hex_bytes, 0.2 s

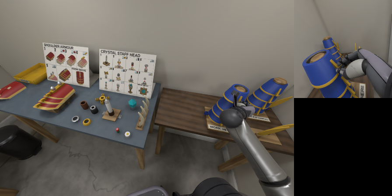R 453 405 356, 29 40 87, 95 1 -32, 1, tips 13 31 104, 20 45 105, 6 45 105, -8 36 47. Base. Head -15 46. Camera 627, 0 72 69, 100 0 0

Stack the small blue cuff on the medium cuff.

7F180980A7F37FE807FFF800800800800800800800800800800800800800800800800800
